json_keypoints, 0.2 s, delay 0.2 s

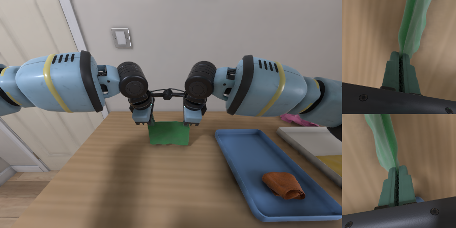R 618 -60 903, 39 7 -92, 92 -4 39, 3. L 623 79 901, 39 -10 -92, -92 5 -39, 3. Base. Head 0 32. Camera 250 0 1173, 85 0 -53, 0 -100 0
{"right": {"points": [570.4, -69.0, 1012.8, 607.1, -59.8, 898.4, 628.2, -60.8, 907.4]}, "left": {"points": [576.9, 90.9, 1011.0, 612.8, 79.3, 896.5, 634.2, 78.1, 905.7]}, "base": [0.0, 0.0, 0.000], "head": [0.000, 0.559]}

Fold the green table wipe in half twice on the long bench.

{"right": {"points": [573.9, -70.9, 1011.6, 612.3, -60.9, 897.8, 631.9, -60.9, 906.5]}, "left": {"points": [574.1, 90.4, 1009.1, 612.1, 79.5, 895.3, 632.9, 79.3, 904.5]}, "base": [0.1, 0.1, 0.000]}
